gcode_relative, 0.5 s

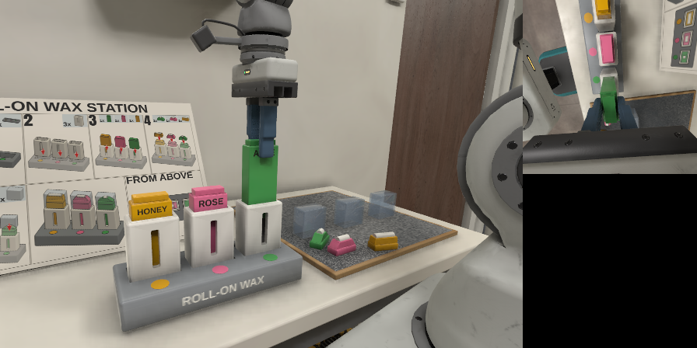R 391 14 202, 0 0 -100, 99 -15 0, 23. Camera 27 303 261, 76 -61 -21, -62 -78 3

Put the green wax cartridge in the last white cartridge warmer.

G91 G1 X0.4 Y-0.2 Z-12.1 A0.0 B0.0 C0.0 S0.0
